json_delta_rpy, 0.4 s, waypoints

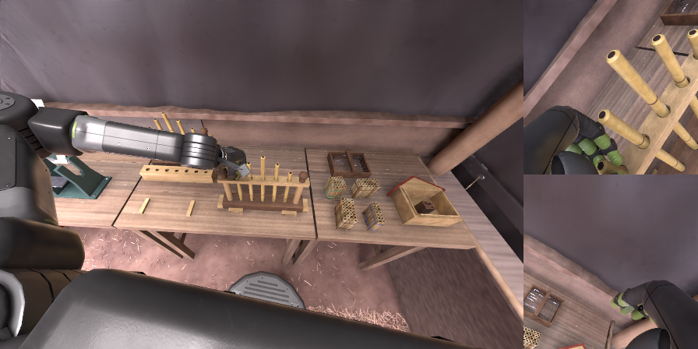R 411 -395 631, 1 0 -100, 100 0 1, 96, tips 15 -12 123, 21 106 124, 4 106 125, -13 107 122, -28 104 102. L 406 158 208, 1 4 -100, -96 27 0, 4, tips 15 -41 124, 22 -58 123, 3 -60 122, -13 -71 122, -28 -73 109. Base. Head 10 52. Camera 66 12 672, 60 11 -79, 17 -98 0

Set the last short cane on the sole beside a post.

{"right": {"position": {"x": 0.1, "y": -0.2, "z": -0.1}}, "left": {"position": {"x": 0.1, "y": 0.0, "z": 0.3}, "grip": 0.14, "thumb": {"thumb_x": -1.6, "thumb_y": 7.5, "thumb_z": -1.2}, "index": {"index_x": -1.4, "index_y": -5.2, "index_z": -0.6}, "middle": {"middle_x": 1.1, "middle_y": -5.3, "middle_z": -1.4}, "ring": {"ring_x": 0.0, "ring_y": 0.1, "ring_z": 0.0}, "little": {"little_x": 0.1, "little_y": 0.1, "little_z": 0.0}}, "base": {"forward": 0.0, "left": 0.2, "turn_left": 0.0}}
